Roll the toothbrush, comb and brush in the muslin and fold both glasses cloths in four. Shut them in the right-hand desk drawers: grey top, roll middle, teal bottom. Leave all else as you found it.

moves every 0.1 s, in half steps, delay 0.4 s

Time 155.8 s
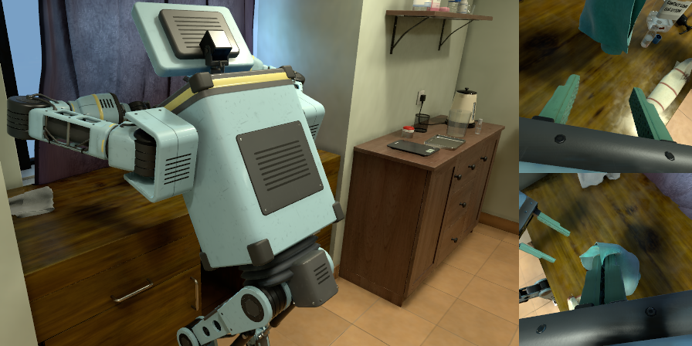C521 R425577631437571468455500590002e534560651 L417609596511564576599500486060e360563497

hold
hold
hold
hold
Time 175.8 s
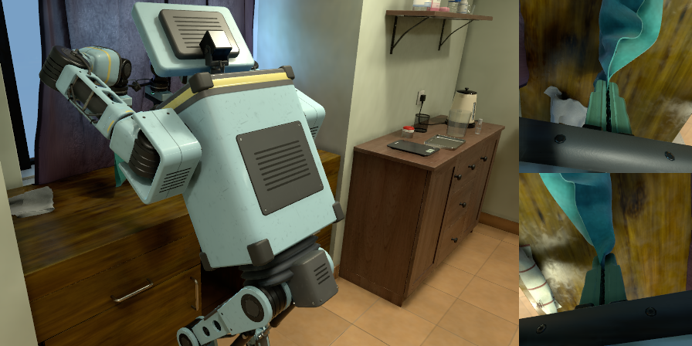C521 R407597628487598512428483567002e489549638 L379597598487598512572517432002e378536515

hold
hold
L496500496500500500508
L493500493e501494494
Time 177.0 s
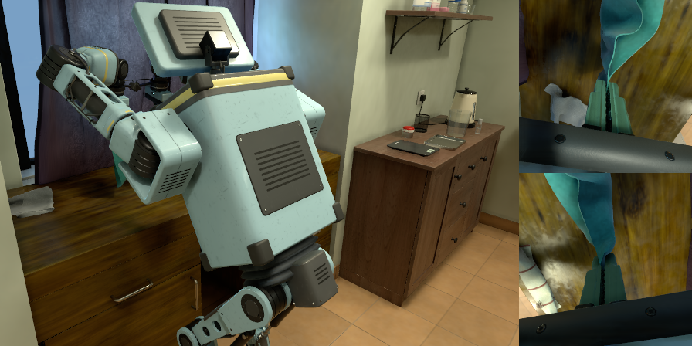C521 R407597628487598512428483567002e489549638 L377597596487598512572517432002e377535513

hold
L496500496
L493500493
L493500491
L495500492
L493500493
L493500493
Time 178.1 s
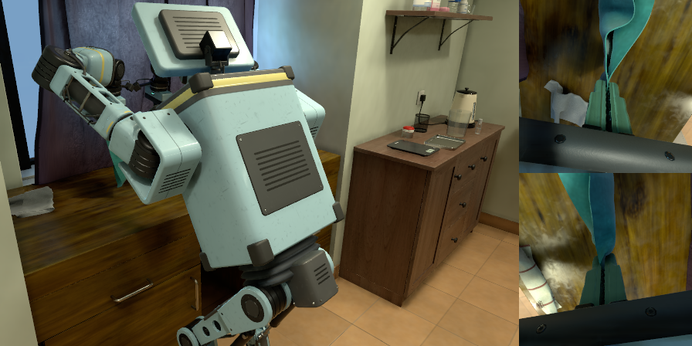C521 R407597628487598512428483567002e489549638 L374597594487598512572517432002e375536510

hold
L496500496
L493500493
L493500491
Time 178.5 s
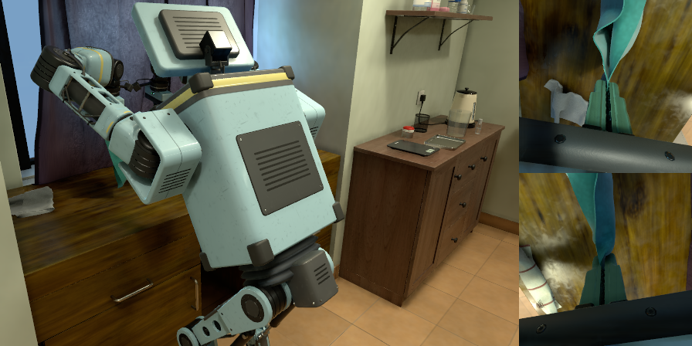C521 R407597628487598512428483567002e489549638 L374597593487598512572517432002e375536510

L493500491
hold
hold
L500500498
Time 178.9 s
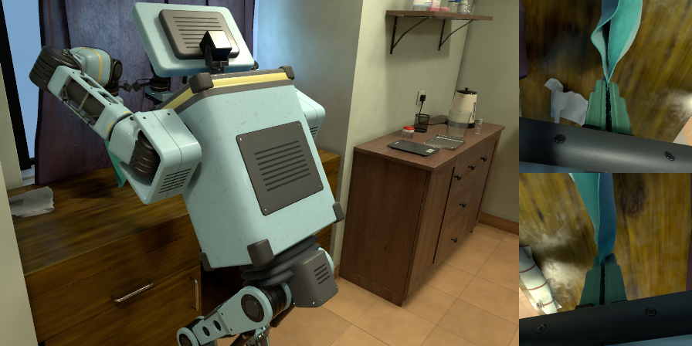C521 R407597628487598512428483567002e489549638 L373597592487598512572517432002e375536509

hold
hold
hold
hold
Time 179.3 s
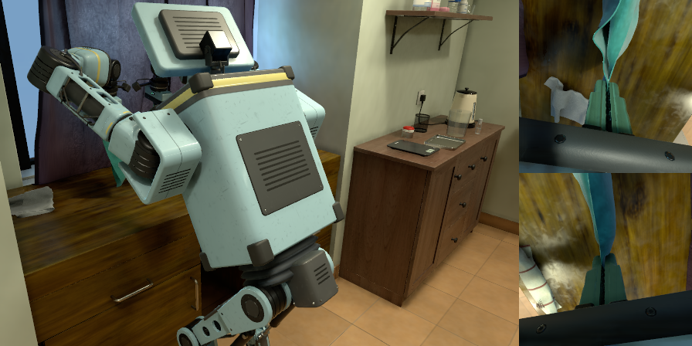C521 R407597628487598512428483567002e489549638 L373597591487598512572517432002e374536508

hold
hold
hold
hold
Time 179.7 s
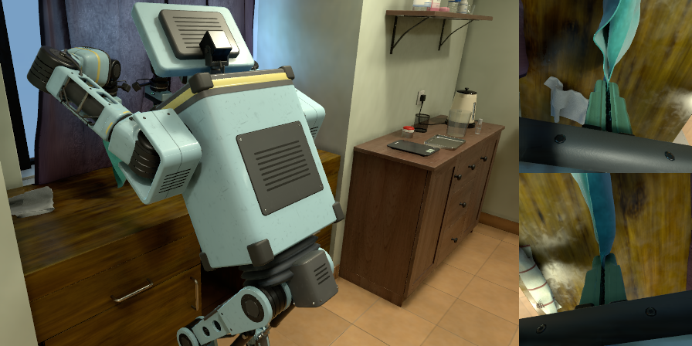C521 R407597628487598512428483567002e489549638 L373597591487598512572517432002e374536508

L500500500500500500509
hold
hold
hold
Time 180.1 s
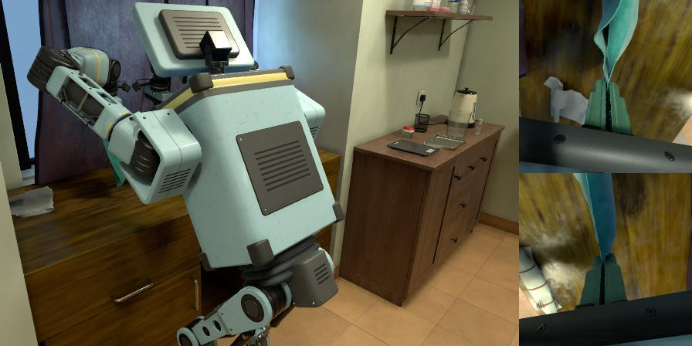C521 R407597628487598512428483567002e489549638 L373597591487598512572517432002e374536508

hold
hold
hold
hold
L498498498
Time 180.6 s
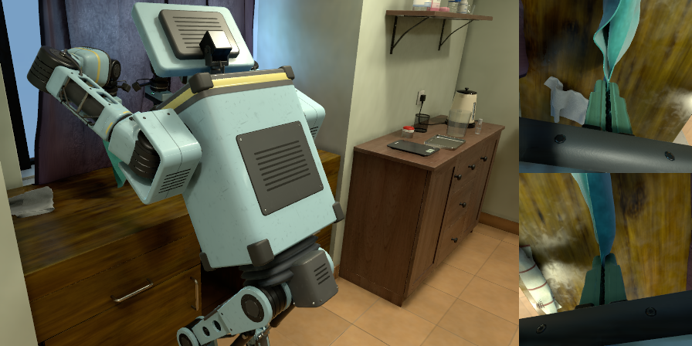C521 R407597628487598512428483567002e489549638 L373597591488598512572517432003e374536508

L496496496
L494496495
L494496495
L494496495e494506495
L495494493e490512495
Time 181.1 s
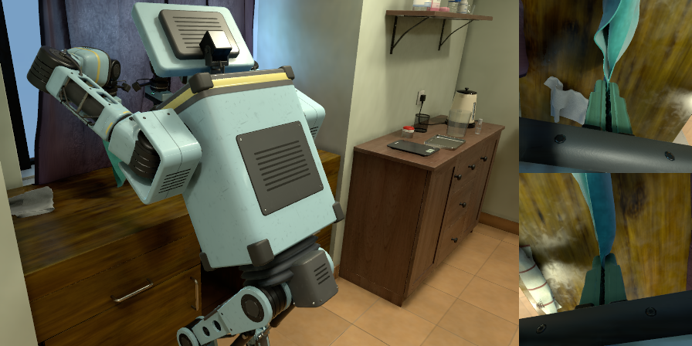C521 R407597628487598512428483567002e489549638 L372597591488598512572517432003e374536508

L495496493
L495498493
L496498496
hold
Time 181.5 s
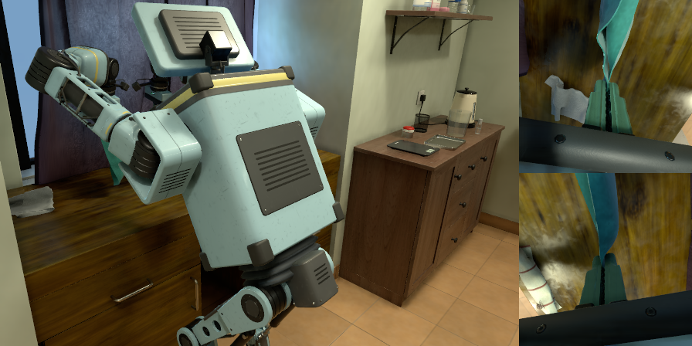C521 R407597628487598511428483567002e489549638 L371596590488598512572517432003e373537507

hold
hold
hold
hold
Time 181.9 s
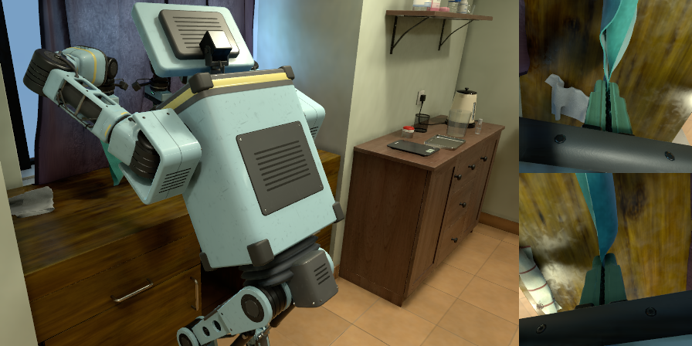C521 R407597628487598511428483567002e489549638 L371595590488598513572517432003e372537506

hold
R507494509502498498500 L512510505508494495490
R513486515502494498500 L525518514519490490500
R515482517500492498500 L528522519523488488500
R515484515500492500500 L530520521523488486500
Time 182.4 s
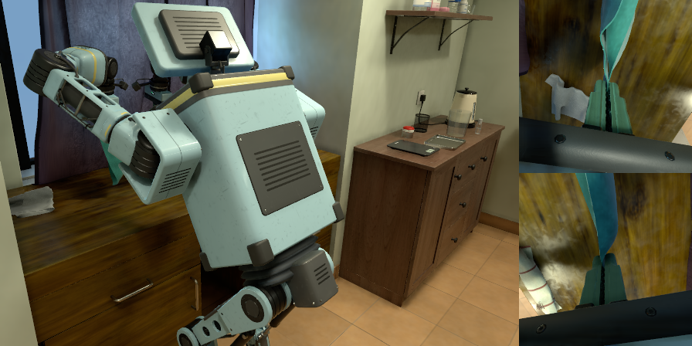C521 R407597628487598511428483567002e489549638 L371595590488598513572517432003e372537506

R515484513500492500500 L532522523525490484500
R513484513500492500500 L530522523525490484500
R513482513500492500500 L530520523525488486500e489512485
R513482513500492500500 L532518523523488486500e491510487
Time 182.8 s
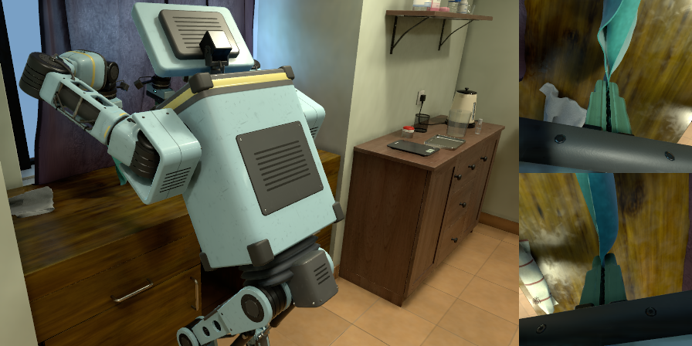C521 R409594630487599511425483564002e492548639 L376599593493597524577521440002e369540503

R511482511500492500500 L534518525523490486500e491514489
R509482511500492500500 L534522527525488486500e492516495
R509482509500492498500 L534522525525488486500e492518497
R509482509500492500500 L536522525523490486500e494516501
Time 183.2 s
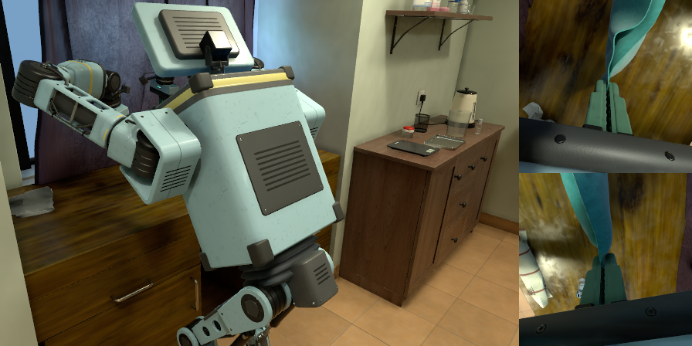C521 R412590634486598510421483559002e495547641 L383604598501590543585522452002e367544500

R509484509500492500500 L534522525523490486500e495514506
R509484509500492500500 L536520527525488486500e495518508
R507482509500492500500 L536520525525488486500e493524507
R507484509500492500500 L534522525524490484500e491538511
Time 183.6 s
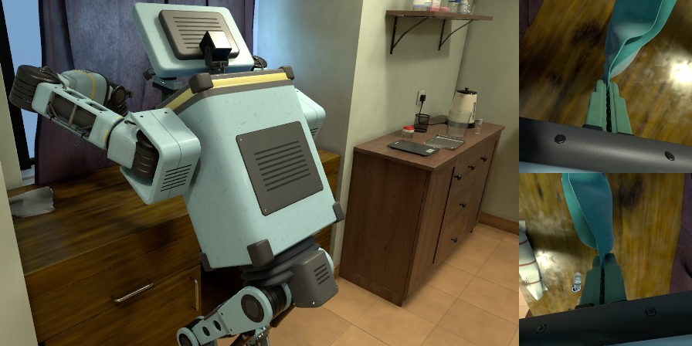C521 R414587635486599510418483555002e497547641 L390608603505582557590521462002e365547500

R507484507500492500500 L536518527524490484500e487554511
R507488507500492500500 L538516527523488486500
R508490505500492500500 L538514529525488486500
R510490505500492500500 L538514529525488486500
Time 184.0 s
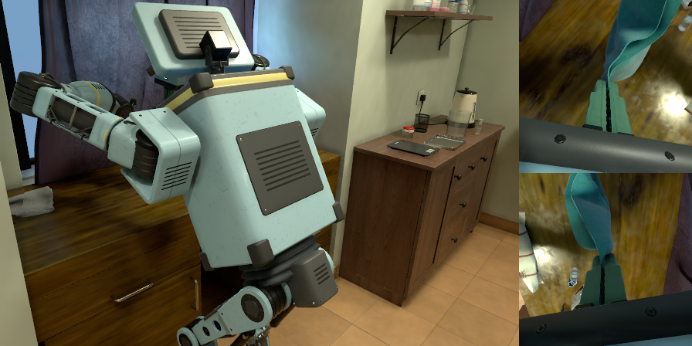C521 R416583638485598509415483550002e499545641 L398613610509568573595516474002e364553502

R508490505500492500500 L536514529525488486500
R507490507500492500500 L536512527525488486500
R507490507500492500500 L538512527525488486500
R506490505500492500500 L534510527523488486500e520588520
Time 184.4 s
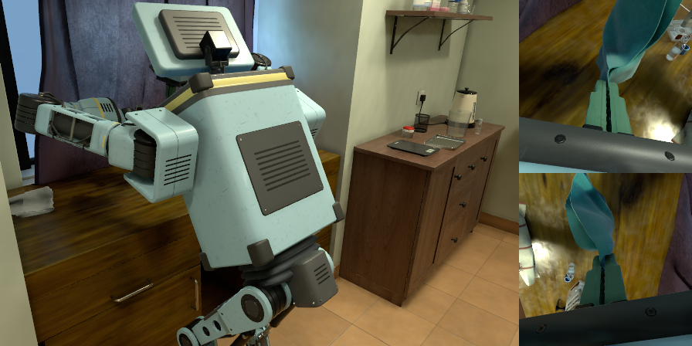C521 R418581639484598508413483545002e501545642 L406616615509555583598510483002e362571505

L521506518517492491500
R502498500
L500500500
hold
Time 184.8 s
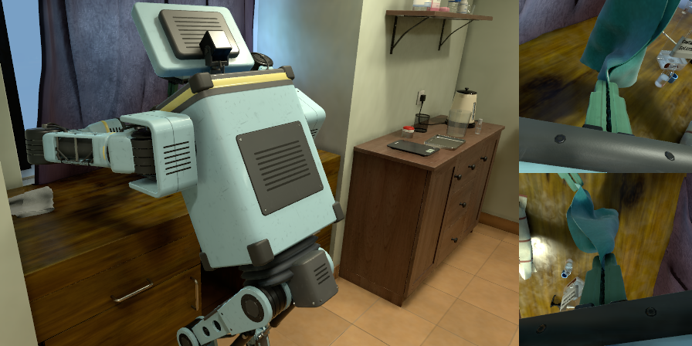C521 R420578640484598507410483540002e502545642 L414619622506537593600501494002e365591509

hold
hold
hold
L501500488500500500528
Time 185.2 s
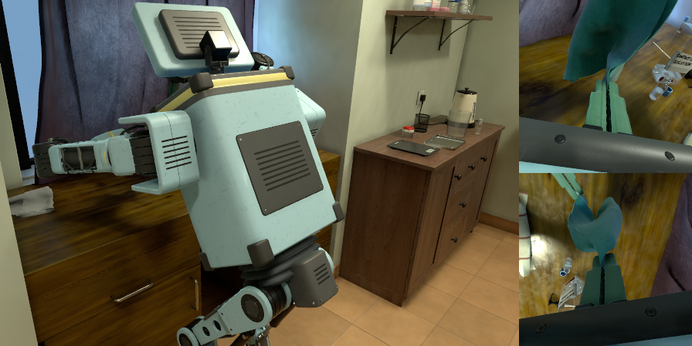C521 R420578640484598507410483539002e502545642 L415619623505534594600500495002e365594510

L500500476
L501500470
L501500470
L500502472
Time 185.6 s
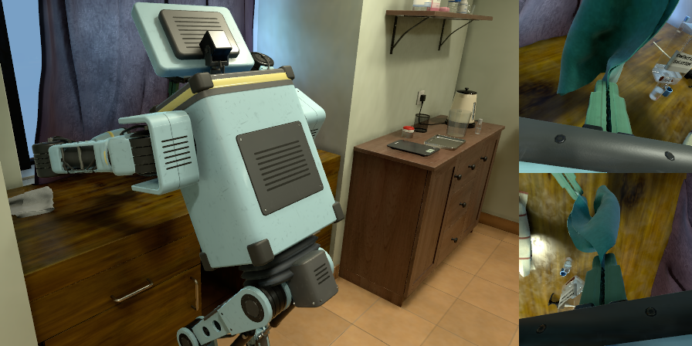C521 R420578640484598507410483539002e502545642 L415619622505534594600500495002e365594509

L498502472
L499500470
L498498472
L501498484
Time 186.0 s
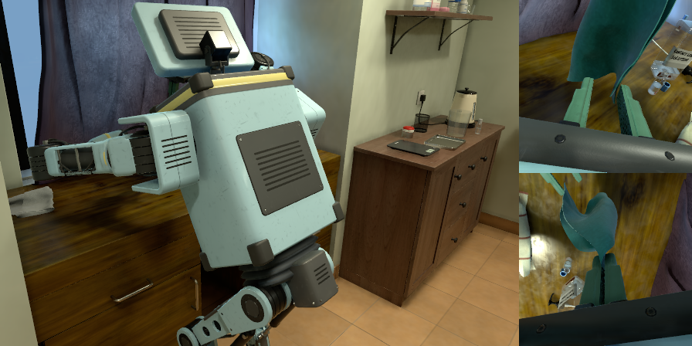C521 R420578640484598507410483539002e502545642 L416619616505534594600500495030e363595504

L501500494
hold
hold
hold
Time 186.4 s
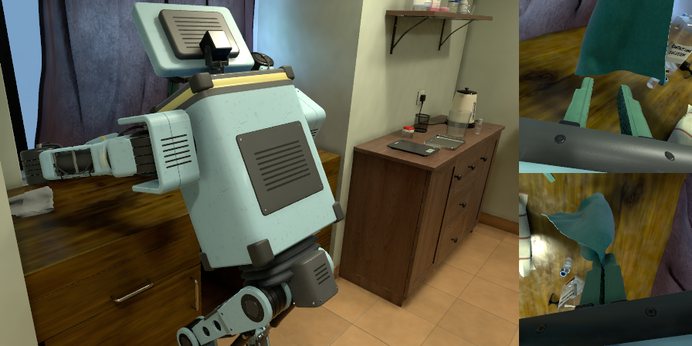C521 R420578640484598507410483539002e502545642 L415619610505534594600500495030e362596500

hold
hold
hold
hold
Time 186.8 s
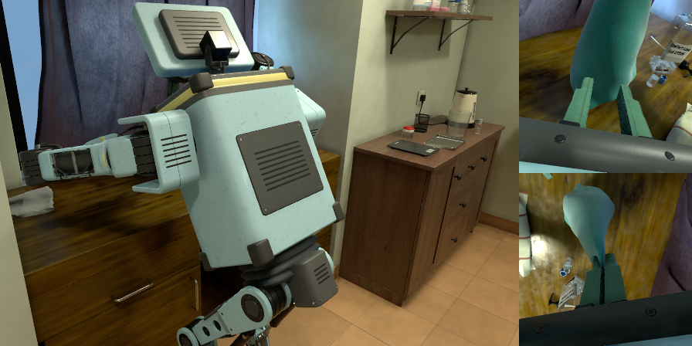C521 R420578640484598507410483539002e502545642 L415619610505534594600500495030e362596500

hold
hold
hold
hold
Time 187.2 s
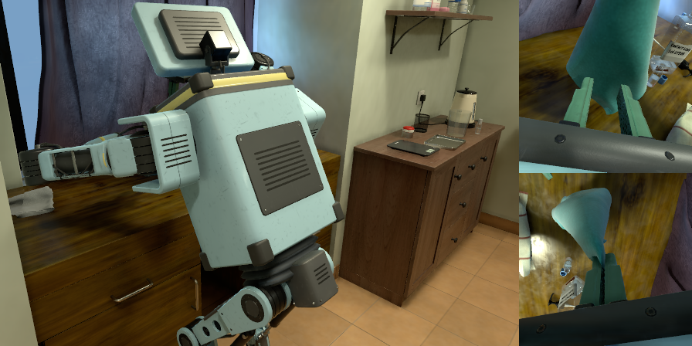C521 R420578640484598507410483539002e502545642 L415619610505534594600500495030e362596500

hold
hold
hold
hold
